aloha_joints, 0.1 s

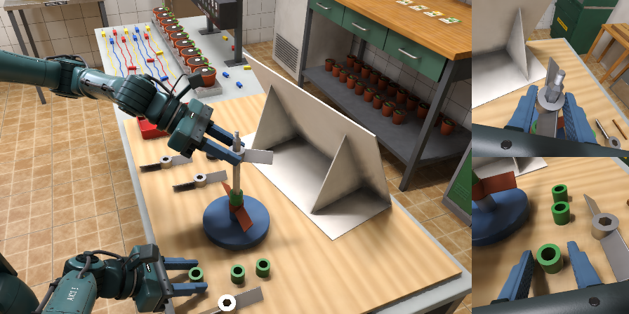R joints 72 7 -126 95 -4 -68 -62, 476 52 31, 81 30 -50, 34 -94 0, 44. L joints 36 48 -43 118 22 -58 -136, 561 195 218, 84 -19 -50, -23 -97 0, 33. Torso joints 505. Camera 525 -356 656, 5 77 -63, 100 -6 0
[0.622, 0.844, -0.750, 2.057, 0.382, -1.018, -2.373, 0.30, 1.251, 0.121, -2.207, 1.660, -0.075, -1.187, -1.079, 0.40, 0.505]

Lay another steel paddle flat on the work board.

[0.663, 0.852, -0.741, 2.087, 0.421, -1.068, -2.376, 0.00, 1.252, 0.122, -2.207, 1.665, -0.076, -1.192, -1.079, 0.40, 0.505]
